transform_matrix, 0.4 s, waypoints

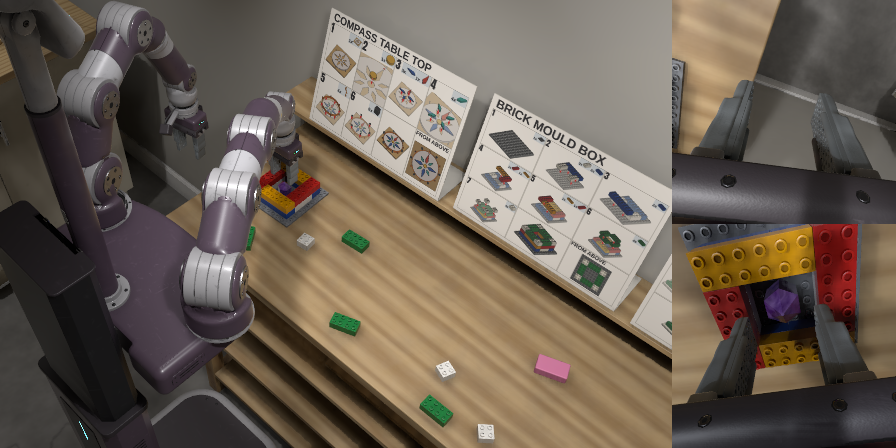R 528 127 84, 3 0 -100, -4 100 0, 48. L 394 322 131, 0 0 -100, -19 98 0, 48. Base. Camera -408 -893 1448, 49 44 -75, 68 -73 2
right matrix: -0.999 -0.037 0.035 0.528 -0.037 0.999 0.004 0.127 -0.035 0.003 -0.999 0.084; gripper: 0.048
left matrix: -0.981 -0.192 -0.005 0.394 -0.192 0.981 -0.004 0.322 0.005 -0.003 -1.000 0.131; gripper: 0.048
base: 0.000 0.000 0.000

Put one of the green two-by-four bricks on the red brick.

right matrix: -0.882 -0.471 0.022 0.533 -0.471 0.882 0.009 0.050 -0.023 -0.002 -1.000 0.091
left matrix: -0.981 -0.192 -0.004 0.394 -0.192 0.981 -0.003 0.322 0.005 -0.002 -1.000 0.131
